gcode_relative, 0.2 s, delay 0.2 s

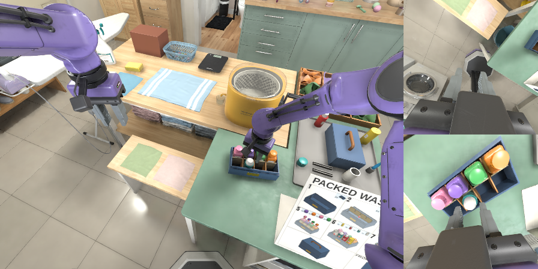R 503 -203 118, 0 -1 -100, -55 -83 0, 36. L 449 226 391, 0 -1 -100, 0 -100 1, 35. Base. Head 0 52. Camera 125 0 740, 62 0 -79, 0 -100 0

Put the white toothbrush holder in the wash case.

T1 G91 G1 X20.9 Y-28.2 Z12.4 A0.1 B-0.1 C2.1 S35.8
